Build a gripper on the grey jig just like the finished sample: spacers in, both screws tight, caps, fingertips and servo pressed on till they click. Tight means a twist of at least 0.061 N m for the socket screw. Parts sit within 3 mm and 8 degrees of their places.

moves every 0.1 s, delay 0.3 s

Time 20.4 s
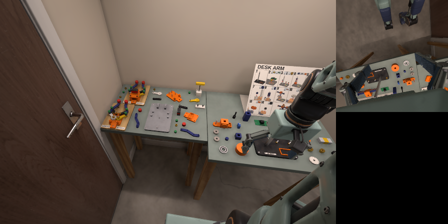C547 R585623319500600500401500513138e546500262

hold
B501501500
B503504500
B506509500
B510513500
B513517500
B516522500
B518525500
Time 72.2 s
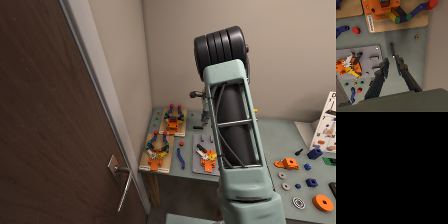C547 R549665390500600500497500600024e527539327

R500514500
R500507500500500500500
R500502500
hold
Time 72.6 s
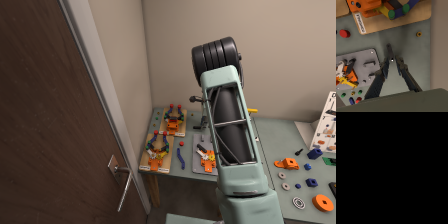C547 R549675391500600500507500600023e527546330

hold
hold
R500500500500500500484
hold
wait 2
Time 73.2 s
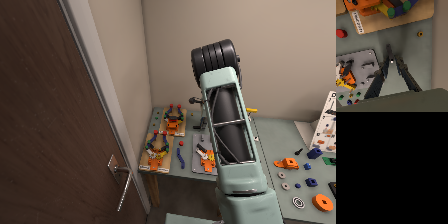C547 R549677391500600500507500600023e527547331

hold
hold
hold
hold
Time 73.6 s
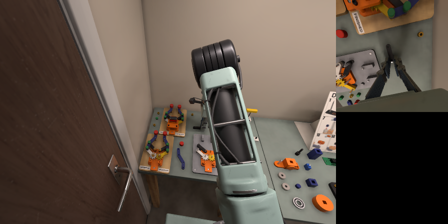C547 R549677391500600500507500600013e527547331

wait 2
R500494500
R500487500
R500479500
R501474499
R503472494500496500500
R505475486500492500500
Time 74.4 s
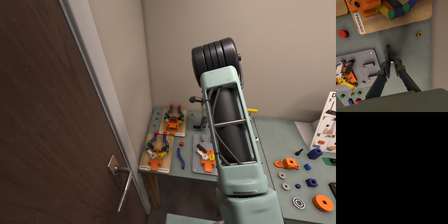C547 R549674391500600500507500600013e527545330

R508484477500488500500
R510494472499485500500
R512499470499483500500
R512500470499484500500
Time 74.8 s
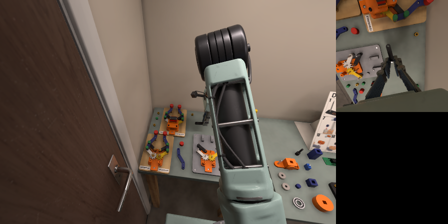C547 R551663388500600501501499600013e528536325

R512500469499484500500
R512499470500484500500
R512500470500484500500
R511501471499484500500
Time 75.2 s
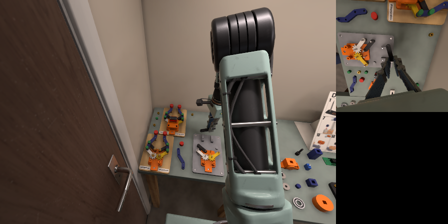C547 R555661377500600500480499598013e532528319

R509503475499486500500
R507505481499490500500
R504508489499494500500
R501510496
